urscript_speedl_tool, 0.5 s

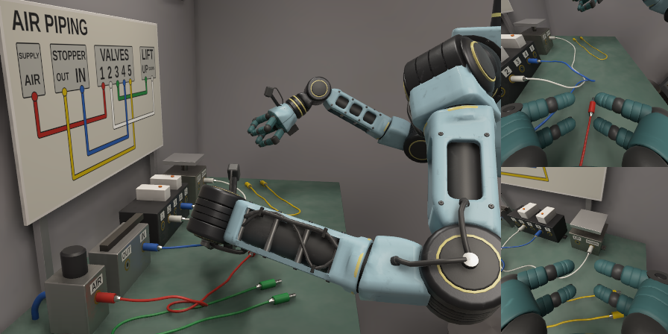R 2 227 1154, -80 57 -18, -23 0 97, 22, tips 19 -19 109, 19 19 109, -19 19 109, -19 -19 109. L -16 307 760, 13 43 89, 99 0 -15, 22, tips 19 19 109, 19 -19 109, -19 -19 109, -19 19 109. Base. Camera 380, 0 25 97, 100 0 0

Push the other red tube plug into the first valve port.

speedl(in_tool([0.000, 0.000, 0.000, 0.00, 0.00, 0.00]), a=5) # right
rq_move(206) # right
set_thumb([0.000, 0.000, 0.000]) # right
set_index([0.000, 0.000, 0.000]) # right
set_middle([0.000, 0.000, 0.000]) # right
set_ring([0.000, 0.000, 0.000]) # right
speedl(in_tool([-0.028, 0.012, 0.046, -0.21, 0.01, 0.11]), a=5) # left
rq_move(206) # left
set_thumb([0.000, 0.000, 0.000]) # left
set_index([0.000, 0.000, 0.000]) # left
set_middle([0.000, 0.000, 0.000]) # left
set_ring([0.000, 0.000, 0.000]) # left
set_base([0.000, 0.000, 0.000])
